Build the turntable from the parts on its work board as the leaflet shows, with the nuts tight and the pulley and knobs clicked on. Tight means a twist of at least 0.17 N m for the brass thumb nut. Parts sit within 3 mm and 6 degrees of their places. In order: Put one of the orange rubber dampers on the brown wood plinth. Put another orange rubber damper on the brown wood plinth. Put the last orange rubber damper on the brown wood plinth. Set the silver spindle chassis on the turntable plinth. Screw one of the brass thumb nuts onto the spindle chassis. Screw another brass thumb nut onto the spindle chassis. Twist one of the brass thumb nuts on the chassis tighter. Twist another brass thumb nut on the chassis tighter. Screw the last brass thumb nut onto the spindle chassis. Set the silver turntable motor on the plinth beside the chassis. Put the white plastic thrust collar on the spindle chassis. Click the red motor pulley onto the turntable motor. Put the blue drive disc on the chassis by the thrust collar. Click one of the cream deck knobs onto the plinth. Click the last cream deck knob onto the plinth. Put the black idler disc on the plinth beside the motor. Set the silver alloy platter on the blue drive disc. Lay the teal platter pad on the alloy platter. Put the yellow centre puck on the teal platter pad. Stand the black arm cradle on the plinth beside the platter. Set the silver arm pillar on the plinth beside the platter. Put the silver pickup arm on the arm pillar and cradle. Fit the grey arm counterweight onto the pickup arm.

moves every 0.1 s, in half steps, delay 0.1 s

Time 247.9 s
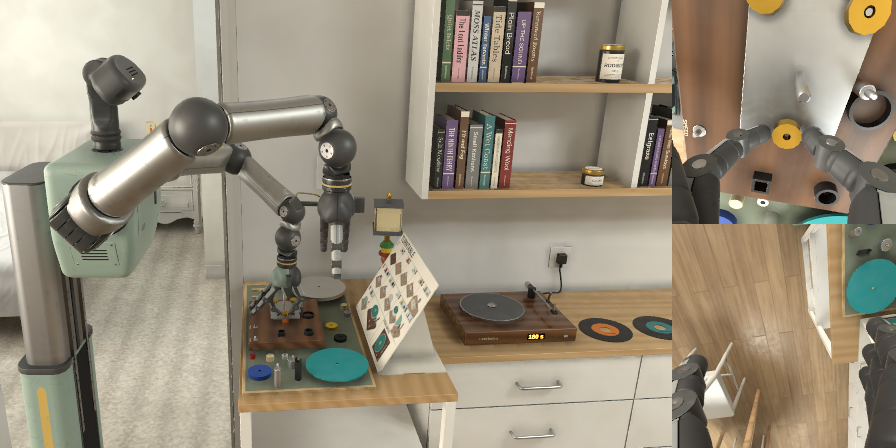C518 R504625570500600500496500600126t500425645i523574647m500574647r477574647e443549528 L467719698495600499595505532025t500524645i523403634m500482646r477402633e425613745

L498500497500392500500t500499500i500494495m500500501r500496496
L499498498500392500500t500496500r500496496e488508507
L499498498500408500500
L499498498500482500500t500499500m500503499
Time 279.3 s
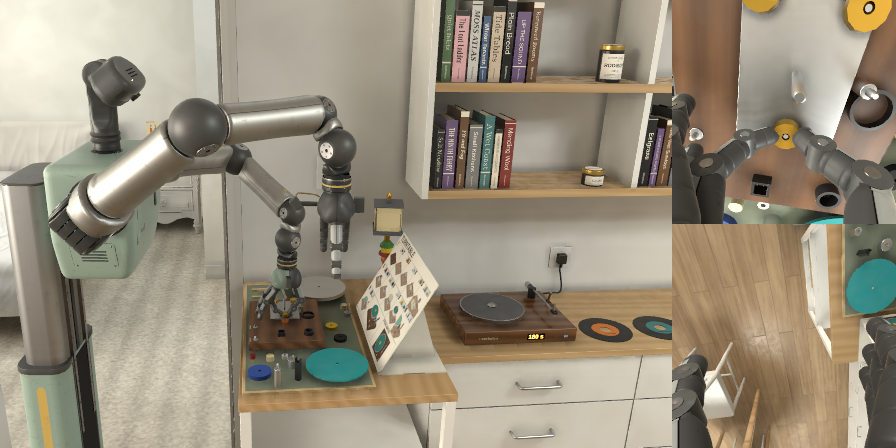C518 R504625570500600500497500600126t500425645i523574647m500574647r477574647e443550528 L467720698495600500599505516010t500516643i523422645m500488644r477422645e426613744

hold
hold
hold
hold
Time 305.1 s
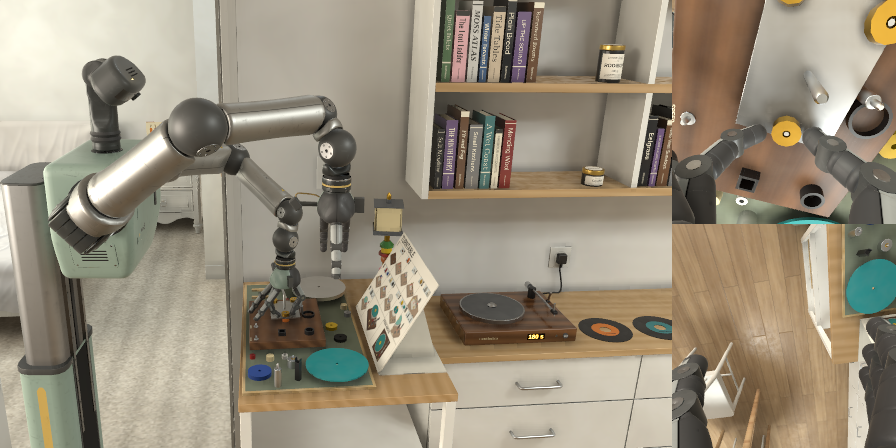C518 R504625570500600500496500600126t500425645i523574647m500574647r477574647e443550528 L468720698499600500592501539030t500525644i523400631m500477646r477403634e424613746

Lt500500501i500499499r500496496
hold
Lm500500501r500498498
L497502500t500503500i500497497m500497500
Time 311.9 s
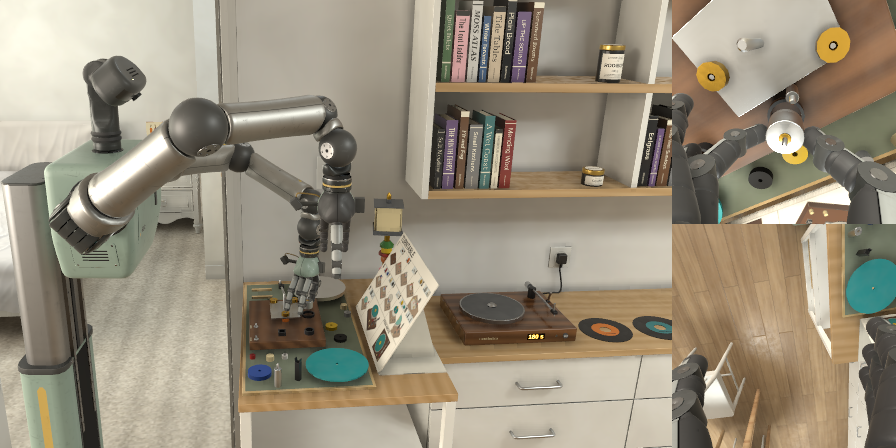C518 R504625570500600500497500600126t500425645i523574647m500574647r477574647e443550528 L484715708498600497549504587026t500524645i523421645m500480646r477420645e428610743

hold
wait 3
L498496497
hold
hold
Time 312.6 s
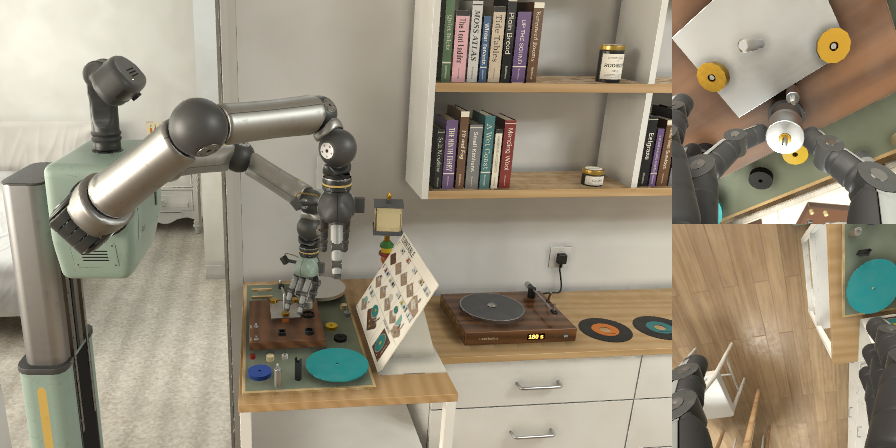C518 R504625570500600500496500600126t500425645i523574647m500574647r477574647e443550528 L484715708498600497549504587026t500524645i523421645m500480646r477420645e428610743

hold
L500506497
L500514497
L500516497
L500512500
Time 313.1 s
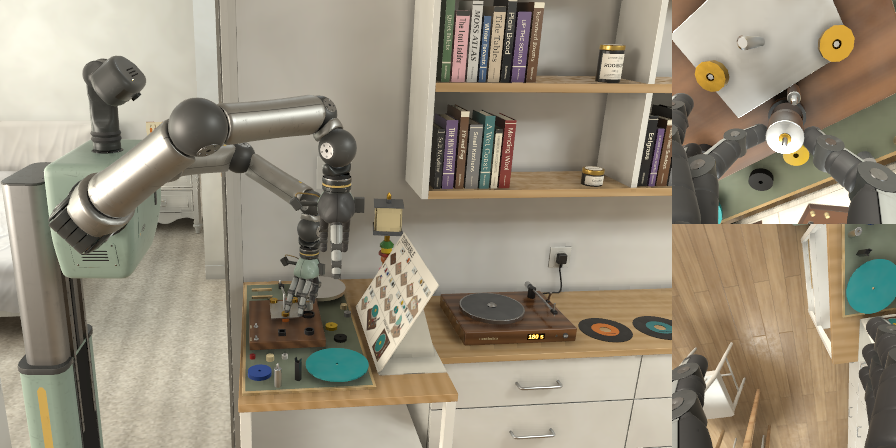C518 R504625570500600500496500600126t500425645i523574647m500574647r477574647e443550528 L485716708498600497549504587026t500524645i523421645m500480646r477420645e428611743

L499508498
L499506498
hold
hold
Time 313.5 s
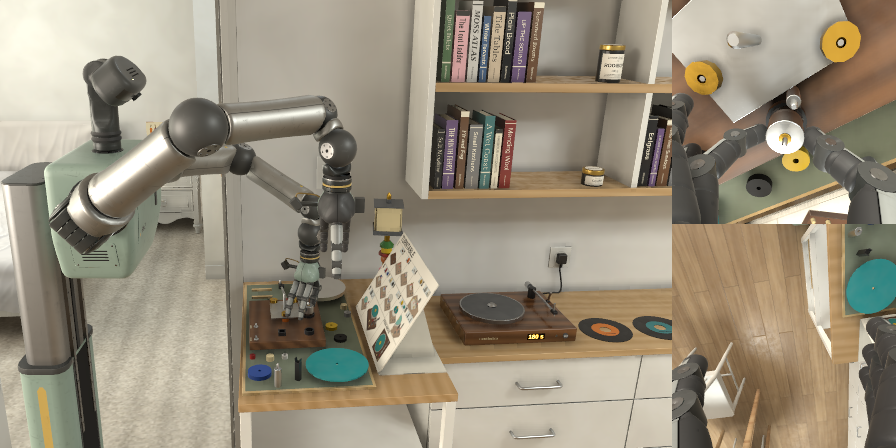C518 R504625570500600500496500600126t500425645i523574647m500574647r477574647e443550528 L485719708498600497549504587026t500524645i523421645m500480646r477420645e429612742

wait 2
L496498498
L498500497
L498500497
L498500497
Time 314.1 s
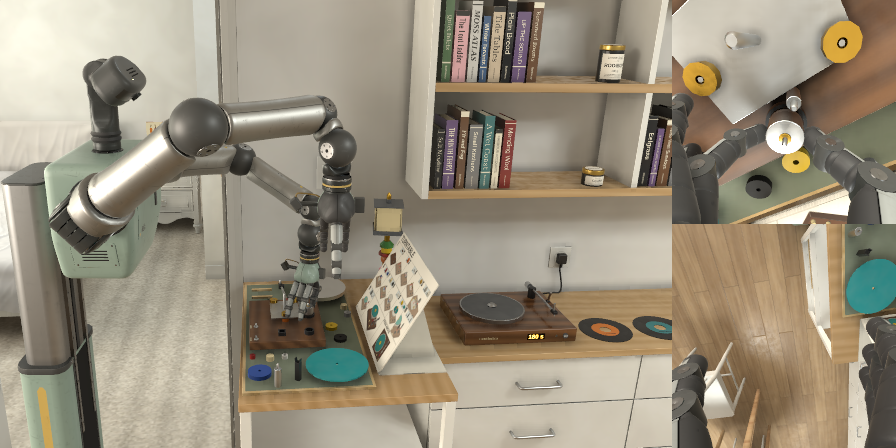C518 R504625570500600500496500600126t500425645i523574647m500574647r477574647e443550528 L485719707498600497549504587026t500524645i523421645m500480646r477420645e429613742

L497500500
L497502500
L497502500
L497502500
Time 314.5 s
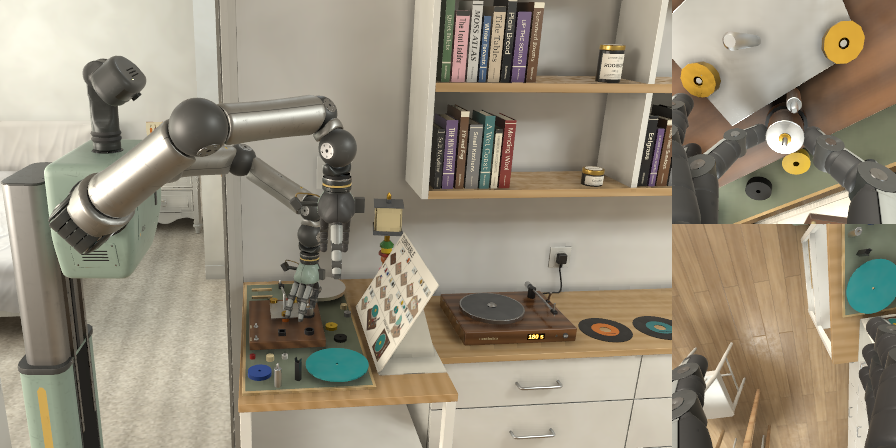C518 R504625570500600500496500600126t500425645i523574647m500574647r477574647e443550528 L485720708498600497549504587026t500524645i523421645m500480646r477420645e429613742

hold
hold
L499498498
hold
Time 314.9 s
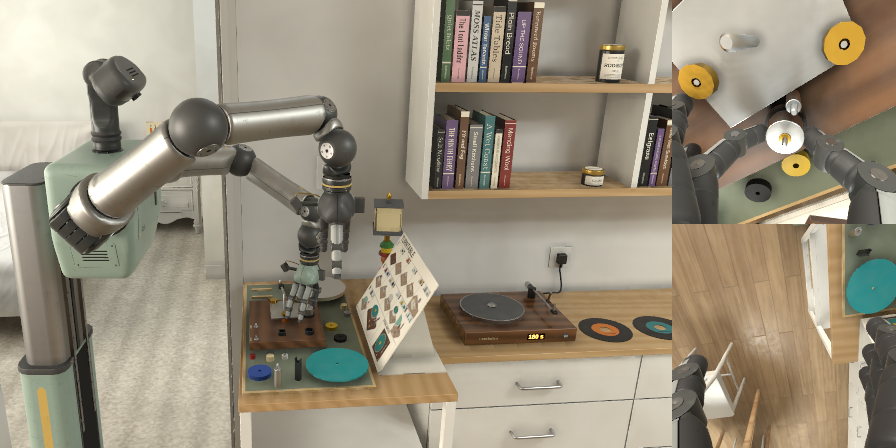C518 R504625570500600500496500600126t500425645i523574647m500574647r477574647e443550528 L485721708498600497549504587026t500524645i523421645m500480646r477420645e429613742

hold
L498500497
L499504498
L499504498
L497502500t500493498i500499499m500508497r500499499
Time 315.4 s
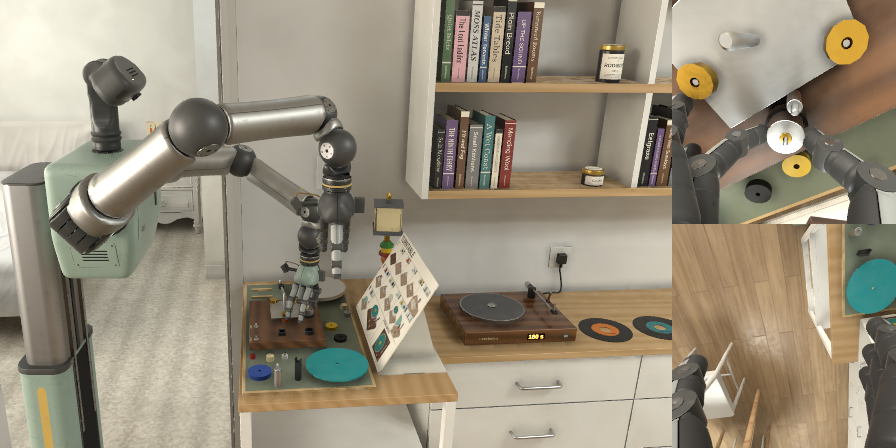C518 R504625570500600500496500600126t500425645i523574647m500574647r477574647e443550528 L485721708498600497549504587024t500523645i523421645m500481646r477420645e429614741

Lt500499500m500501500
Lt500501500i500498499m500499500
Lt500502500m500499500r500499500
Lm500499500
Lt500501500m500499500
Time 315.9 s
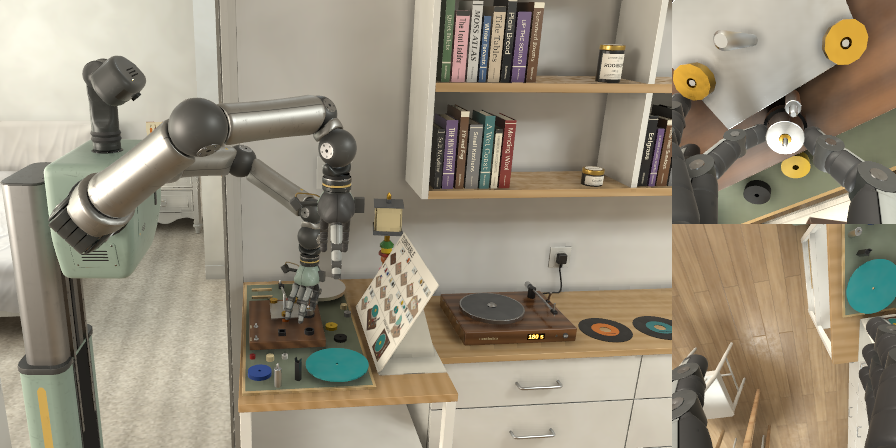C518 R504625570500600500496500600126t500425645i523574647m500574647r477574647e443550528 L485722708498600497549503587027t500524645i523419644m500479646r477419644e429614741

Lt500503500m500497500
Lt500505500i500493496m500494500r500493496
L498498497t500506500i500487492r500487492
Lt500503500i500486492r500483489
Lt500499500i500487491
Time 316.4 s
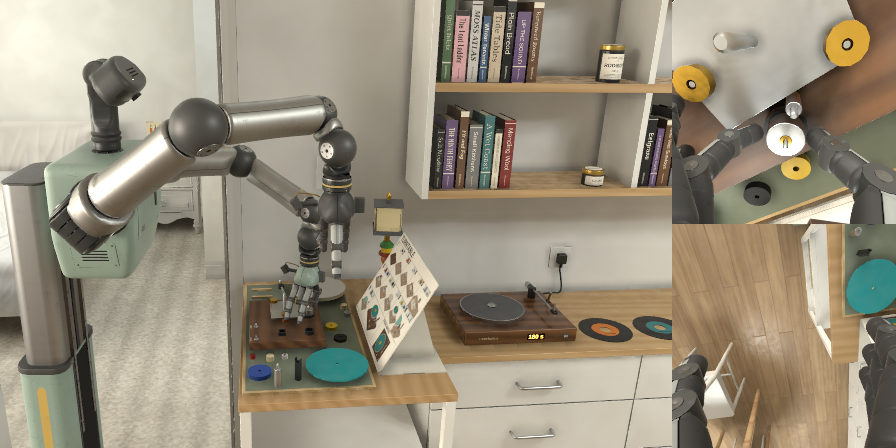C518 R504625570500600500496500600126t500425645i523574647m500574647r477574647e443550528 L485722708498600497549504587037t500529645i523413641m500474646r477413641e429614741

Lt500499500i500490493r500491493
Lr500495495
Li500496497
Li500498498r500497497
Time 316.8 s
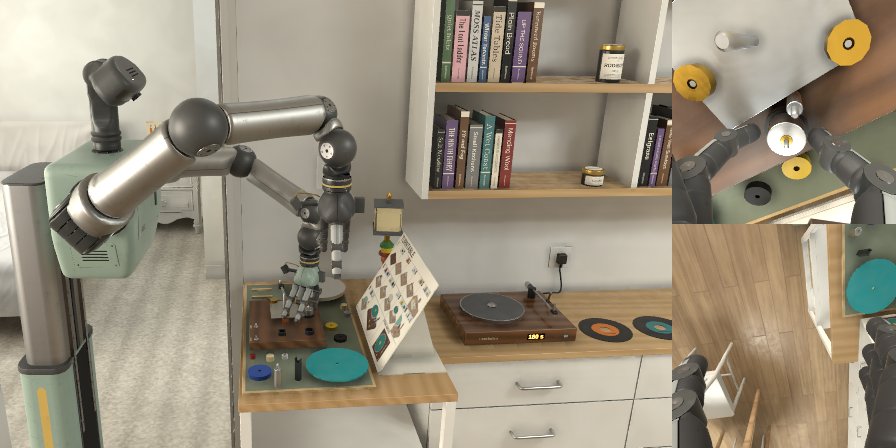C518 R504625570500600500496500600126t500425645i523574647m500574647r477574647e443550528 L485722708498600497549504587039t500529645i523399631m500473646r477400631e429614741

L499494498r500498498
L496476495
L494454487t500498500m500501500r500496497
L487440462498502497500t500495500m500504500
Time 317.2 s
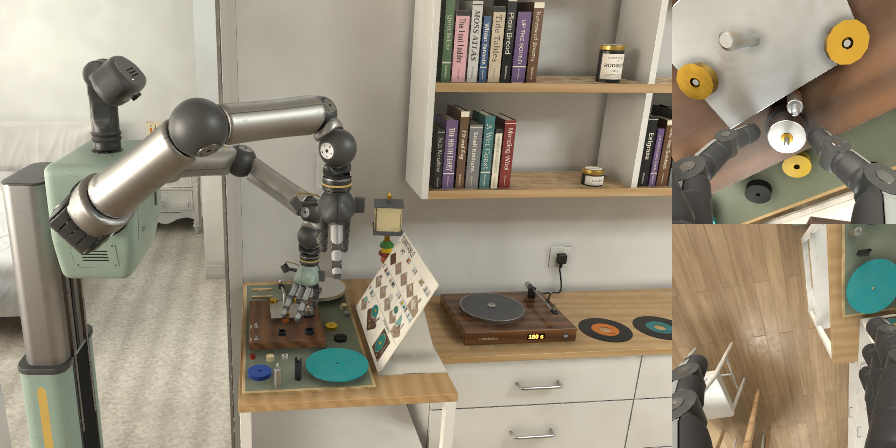C518 R504625570500600500496500600126t500425645i523574647m500574647r477574647e443550528 L485720707498600497549504587039t500529645i523398629m500473646r477402633e429613742

L479442432495508497500
L473462409492512493500t500495500m500504500
L468488395491516492500t500496500m500504500
L463498389490518490500t500498500m500502500e516506488
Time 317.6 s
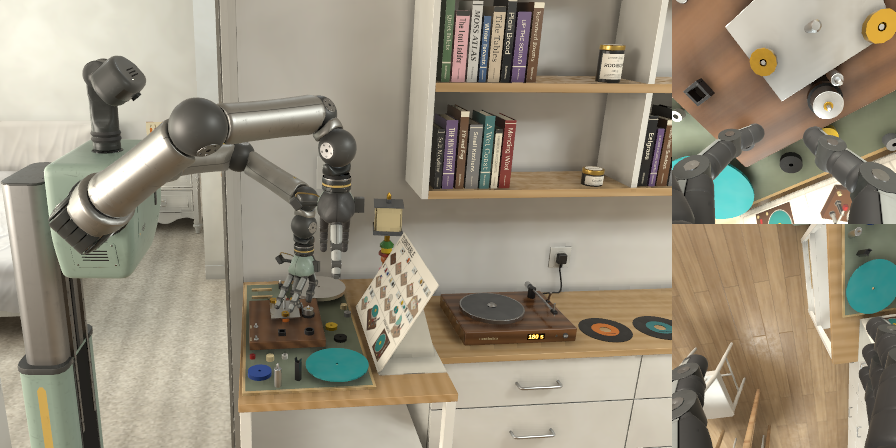C518 R504625570500600500496500600126t500425645i523574647m500574647r477574647e443550528 L481709694501600493554505584031t500525645i523397629m500476646r477398630e428610743

L461498390490518490500t500495499i500504503m500507499r500503502
L462502392491520489500t500499500i500501500m500501500r500500499
L466512397491518489500t500497499i500500501m500503499r500500499
L474530416493512491500t500501501i500497498m500499501r500498498
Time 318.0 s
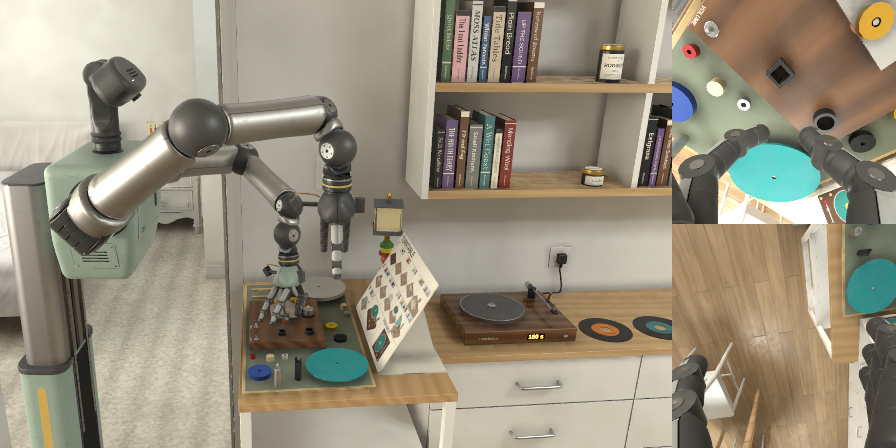C518 R504625570500600500497500600126t500425645i523574647m500574647r477574647e443550528 L474710671508599486565506575022t500521644i523400631m500481646r477400631e432612739

L480544439495508494500i500498499m500499501r500499500
L488546466r500500501
L497536487r500500501
L499520496
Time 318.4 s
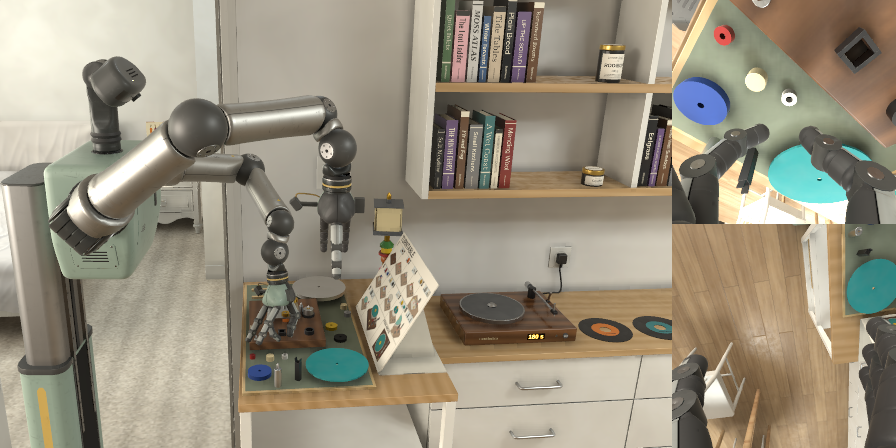C518 R504625570500600500496500600126t500425645i523574647m500574647r477574647e443550528 L470718657511598482571505571024t500522645i523397629m500480647r477397629e437620734

hold
Lr500499499
L498498501
L498502501
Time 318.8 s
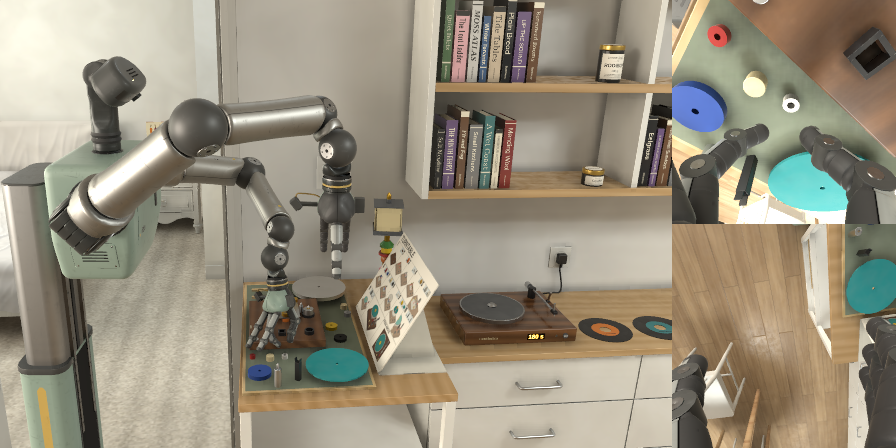C518 R504625570500600500496500600126t500425645i523574647m500574647r477574647e443550528 L470721656511598482571505571025t500522645i523397629m500480647r477399631e437621733

L499518498
L499534498e504514489
L499536498e503514490
L497526500e501512494
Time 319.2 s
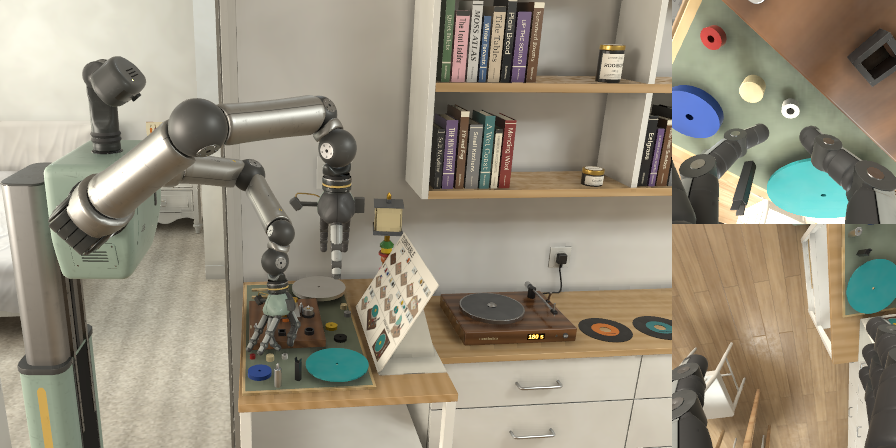C518 R504625570500600500496500600126t500425645i523574647m500574647r477574647e443550528 L470725656511598482571505571025t500522645i523397629m500480647r477399631e437623732

L497512500
hold
hold
hold
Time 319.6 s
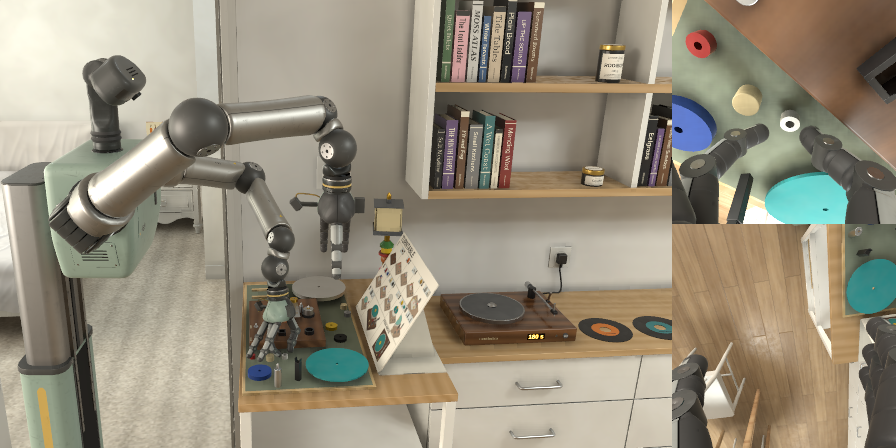C518 R504625570500600500496500600126t500425645i523574647m500574647r477574647e443550528 L470728656511598482571505571025t500522645i523397629m500480647r477399631e437625731

L498512501
L500522503
L498516501
L500506500
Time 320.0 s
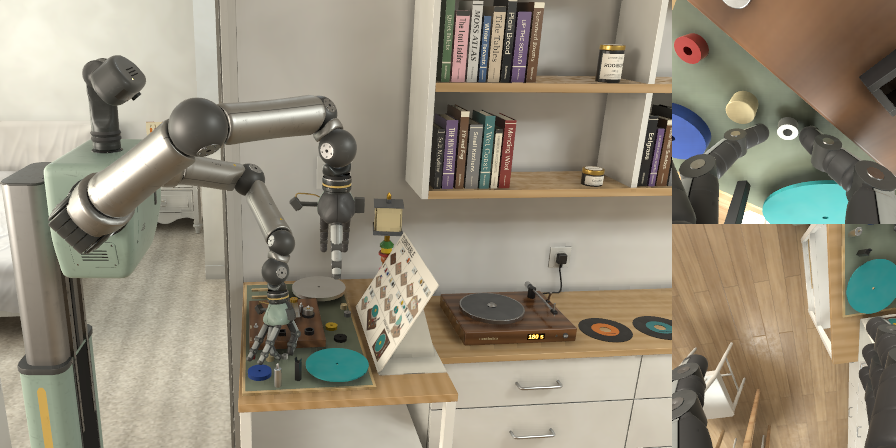C518 R504625570500600500496500600126t500425645i523574647m500574647r477574647e443550528 L470731657511598482570505571024t500522645i523397629m500480647r477399631e437626731

hold
Lt500501500
Lt500497500m500504500
Lt500496500m500505500
Lm500505500
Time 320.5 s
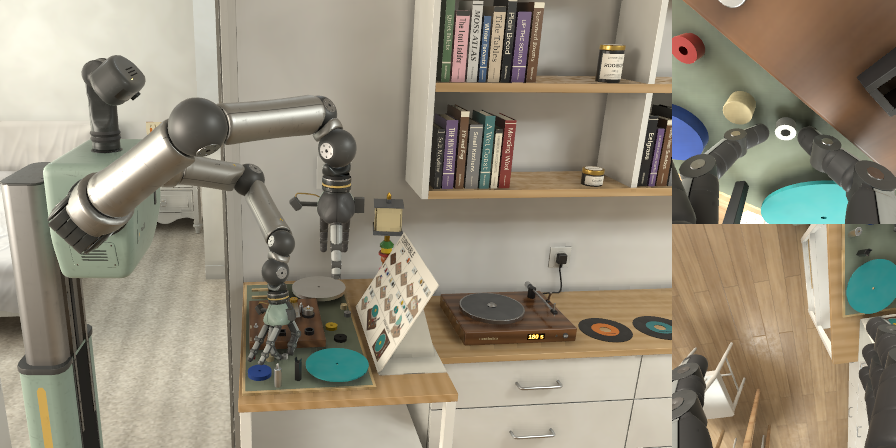C518 R504625570500600500496500600126t500425645i523574647m500574647r477574647e443550528 L470731657512598482570504571022t500521644i523397629m500480647r477399631e437626731

Lt500496501m500505500
hold
Lt500496500
Lt500497499i500501501m500505498r500499499
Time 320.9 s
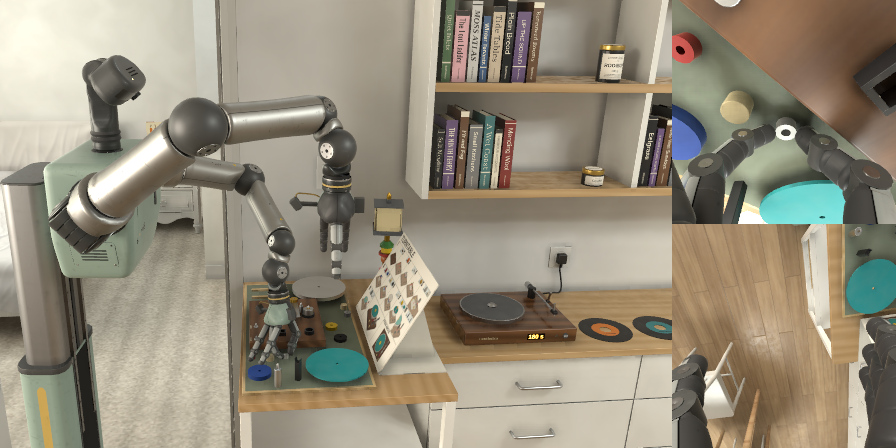C518 R504625570500600500496500600126t500425645i523574647m500574647r477574647e443550528 L471731657512598483570504571015t500519645i523397629m500486647r477399631e437626731

Li500503503r500502501
Lt500496499i500505504m500506498r500503503
Li500505504r500503502
Lm500504499r500501501
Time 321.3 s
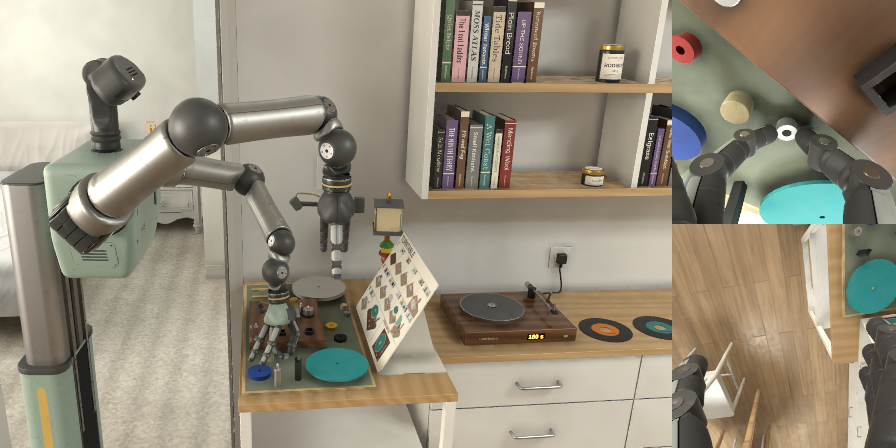C518 R504625570500600500496500600126t500425645i523574647m500574647r477574647e443550528 L471731657512598483570504571013t500519645i523400632m500487646r477402634e437626731

L495496497i500505504r500501501
L495482497t500495499i500505504r500503502
L496476498r500501501
L497484500
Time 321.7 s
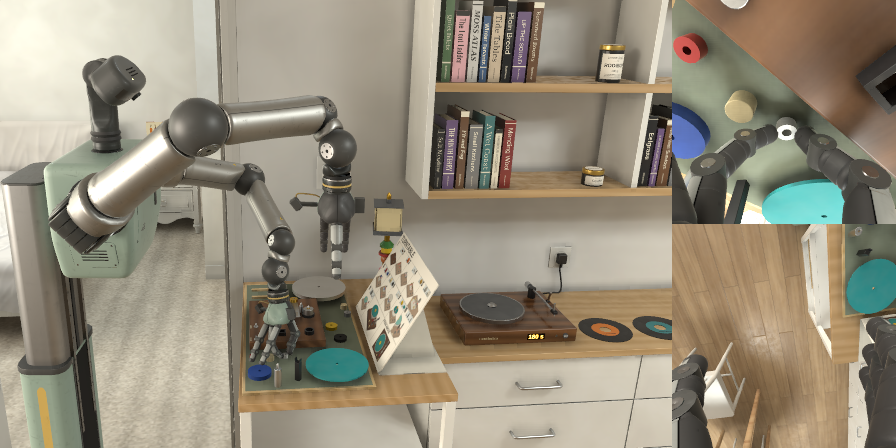C518 R504625570500600500497500600126t500425645i523574647m500574647r477574647e443550528 L470730657511598482571505571013t500518645i523405636m500487647r477404635e437625731

Li500500499m500505498r500501501
Li500499499r500501500
Li500501500
hold
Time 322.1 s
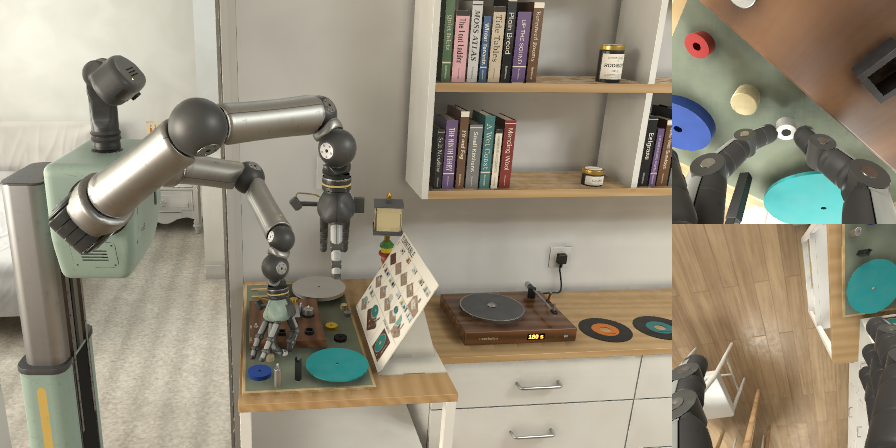C518 R504625570500600500496500600126t500425645i523574647m500574647r477574647e443550528 L470728657511598482571505571012t500518645i523408637m500487647r477405636e437624732

L499500498
L501510502
L501520504t500497499m500504499r500496497
L501514504t500499500m500501500r500498499
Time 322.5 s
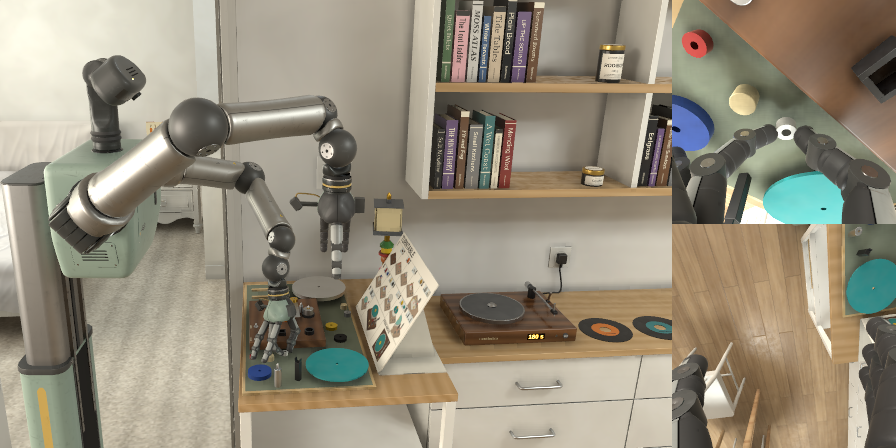C518 R504625570500600500496500600126t500425645i523574647m500574647r477574647e443550528 L470729657511598482571505571012t500518645i523409638m500487647r477409639e437625732

Lt500501500m500499500r500499500
hold
L497500500t500501500
Lt500502500m500499500
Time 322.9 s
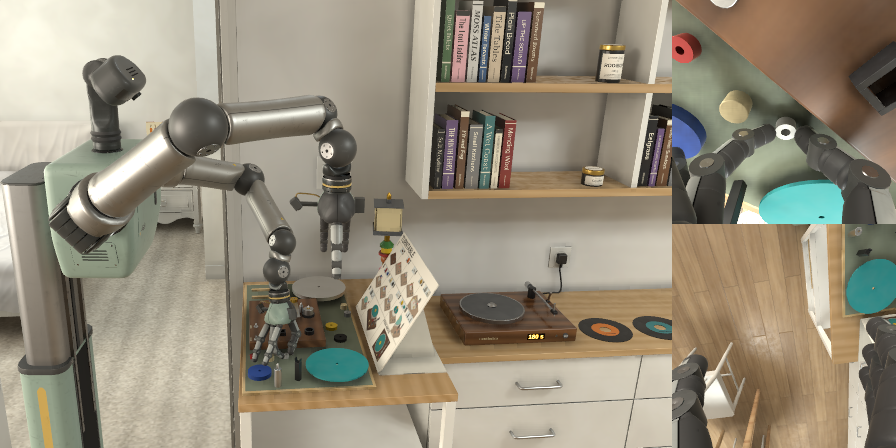C518 R504625570500600500496500600126t500425645i523574647m500574647r477574647e443550528 L471731657511598482571505571015t500518645i523409638m500486647r477409639e436626731

Lt500504500m500497500
Lt500507500i500496498m500493500r500495496
Lt500507500i500493495m500494500r500491493
Lt500507500i500492494r500492494
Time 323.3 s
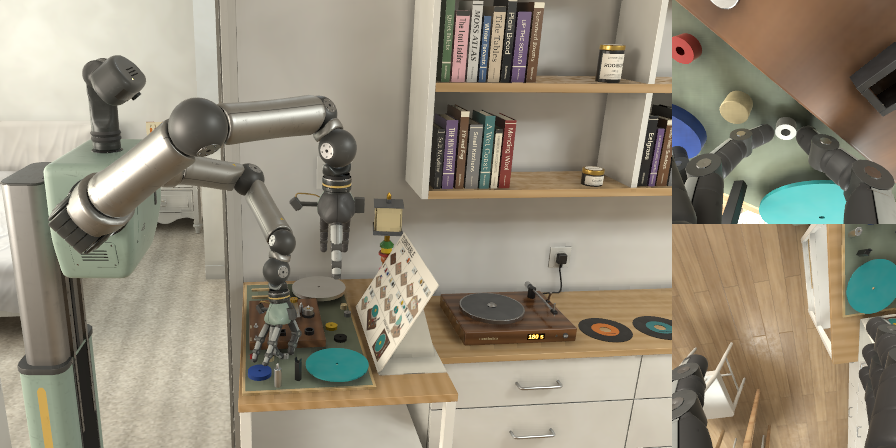C518 R504625570500600500496500600126t500425645i523574647m500574647r477574647e443550528 L471731657511598482571505571020t500520645i523408637m500483647r477410639e436626731

Li500493495r500494495
Lt500504500i500495496r500496497
L499496498r500494495
L500480497t500502500i500499499
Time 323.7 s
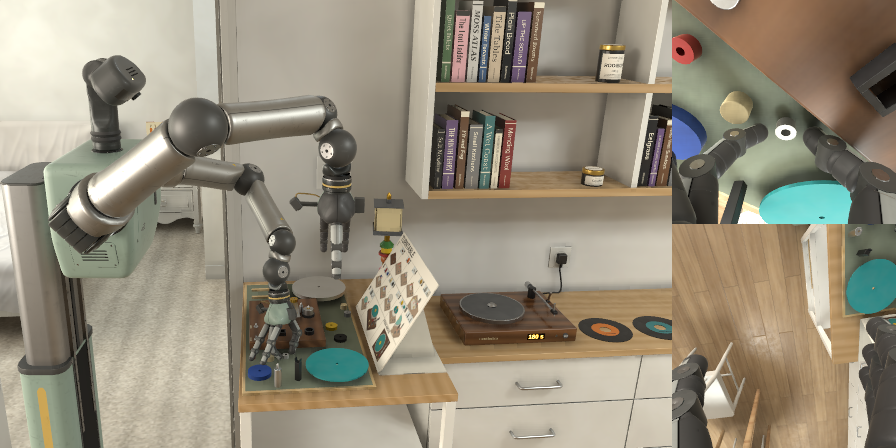C518 R504625570500600500496500600126t500425645i523574647m500574647r477574647e443550528 L471731657511598482571505571029t500526645i523398630m500479647r477403634e436626731

L500462497t500499500
L502454499t500496500r500498498
L499458498
L499472498i500498498
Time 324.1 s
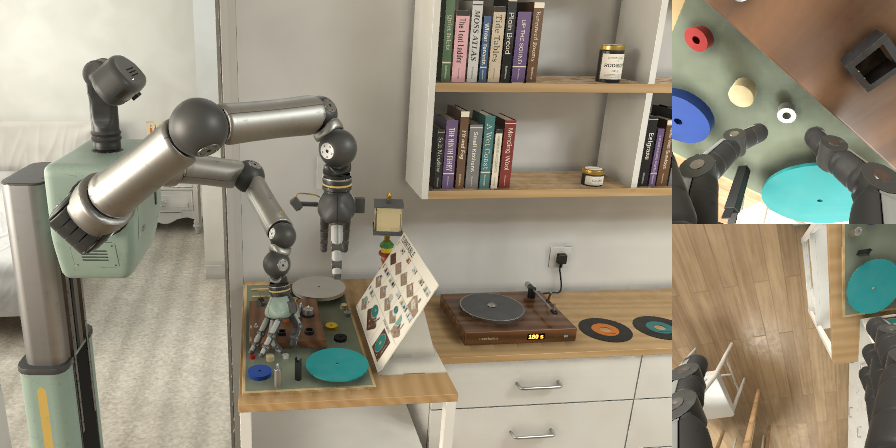C518 R504625570500600500496500600126t500425645i523574647m500574647r477574647e443550528 L471725657511598482570505571029t500526645i523399631m500479647r477398630e436623733

Lt500498500r500498498
hold
Lr500497497
L496498498500504500500t500501500m500499499
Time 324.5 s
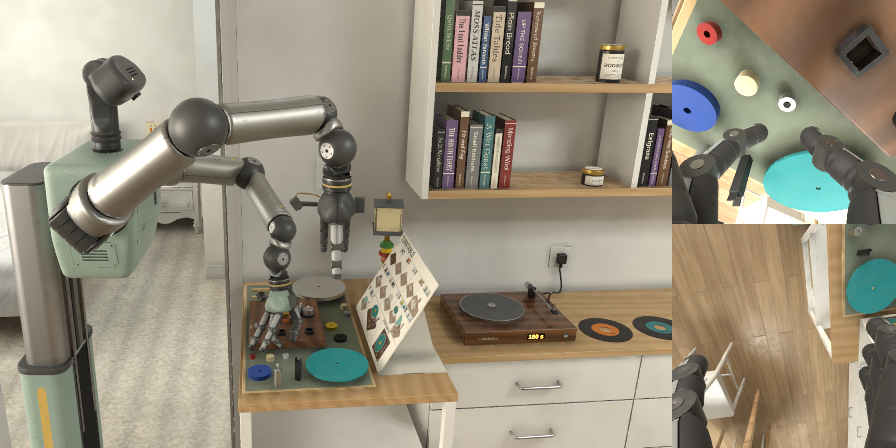C518 R504625570500600500496500600126t500425645i523574647m500574647r477574647e443550528 L471721657511598482570505571026t500523645i523399631m500479647r477400631e437621733

L488492497506520501500e512490490
L479488493510538500500m500499500e522482483
L475492492514550502500e530480473
L473496491517558505500
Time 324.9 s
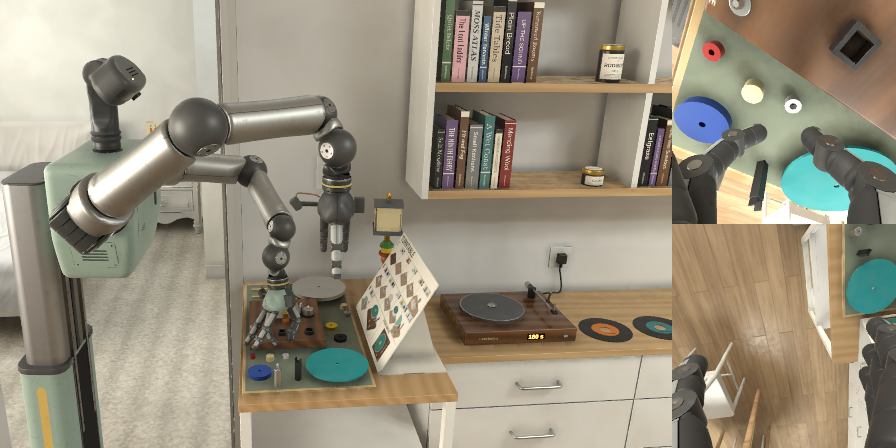C518 R504625570500600500496500600126t500425645i523574647m500574647r477574647e443550528 L468720656508599485583502556028t500524645i523399631m500478646r477400631e439619731

L473498491516560508500
L474500490516558508500
L473500491515552509500
L475498492511540507500
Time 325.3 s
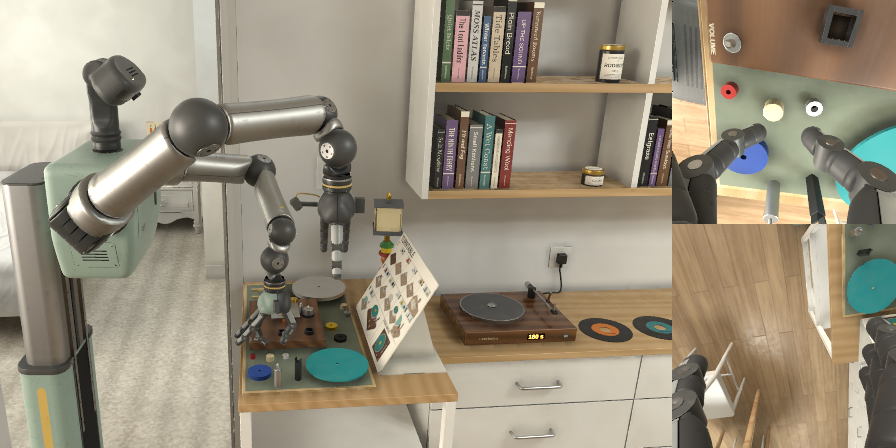C518 R504625570500600500496500600126t500425645i523574647m500574647r477574647e443550528 L463720655498600495599503515028t500524645i523399631m500478647r477400631e446617723

L483498495507522505500
L492498499504508502500
hold
hold
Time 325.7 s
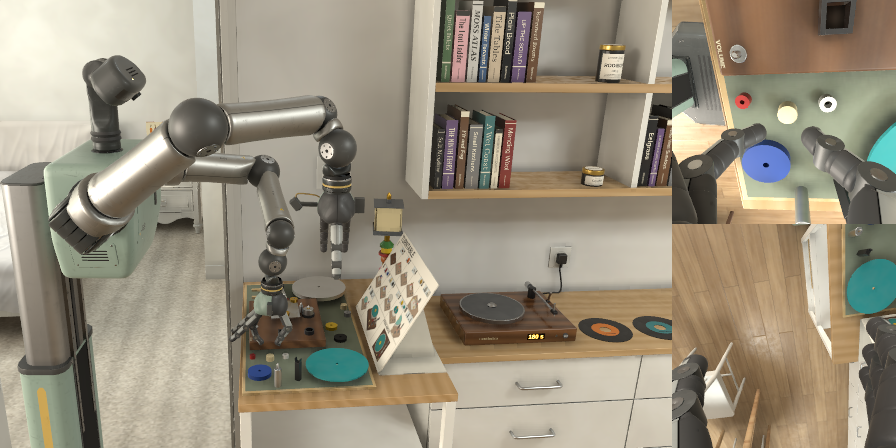C518 R504625570500600500496500600126t500425645i523574647m500574647r477574647e443550528 L460720654495600500600505501028t500524645i523399631m500478647r477400631e449616718

hold
hold
L500518497
L500538497
L499544498
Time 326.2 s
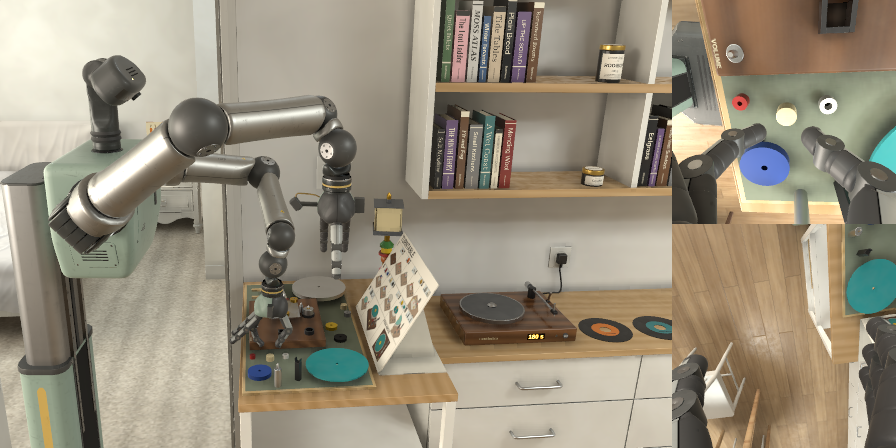C518 R504625570500600500496500600126t500425645i523574647m500574647r477574647e443550528 L460723654495600500600505501028t500524645i523399631m500478647r477400631e449617717

L499536498
L496528501
L496518501
L497508500
